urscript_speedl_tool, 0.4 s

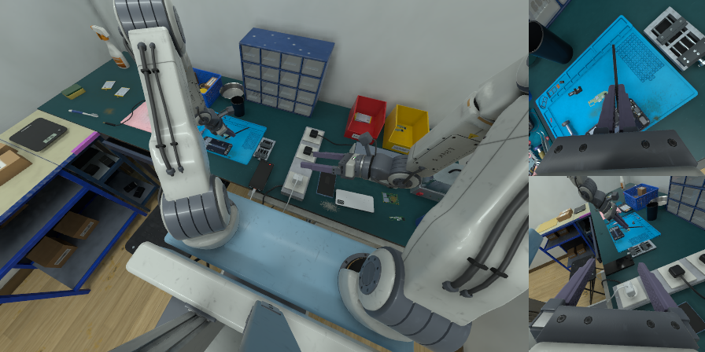R 153 475 328, -78 44 45, 61 36 70, 80. L -152 631 583, 29 86 41, 55 20 -81, 5. Camera 694, 0 87 49, 100 0 0

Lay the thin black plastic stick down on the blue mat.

speedl(in_tool([0.000, 0.000, 0.000, 0.00, 0.00, 0.00]), a=5) # right
rq_move(0) # right
speedl(in_tool([-0.017, 0.062, 0.079, -0.11, 0.00, -0.46]), a=5) # left
rq_move(255) # left
